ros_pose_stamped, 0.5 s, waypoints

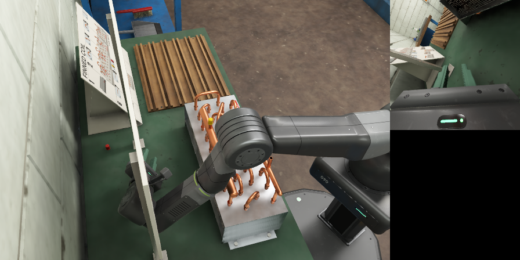R 542 -462 38, -58 -73 -36, -32 61 -72, 30. Base. Camera 782 104 926, -37 -50 -78, -81 59 1
pose: {position: {x: 0.5416, y: -0.4624, z: 0.0379}, orientation: {x: 0.005, y: -0.824, z: 0.442, w: 0.355}}
gripper: {position: 0.0295}
base: {forward: 0.0000, left: 0.0000, turn_left: 0.000}

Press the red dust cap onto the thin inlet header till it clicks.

pose: {position: {x: 0.6415, y: -0.5246, z: 0.0324}, orientation: {x: 0.295, y: -0.783, z: 0.469, w: 0.284}}
base: {forward: 0.0001, left: 0.0001, turn_left: 0.000}
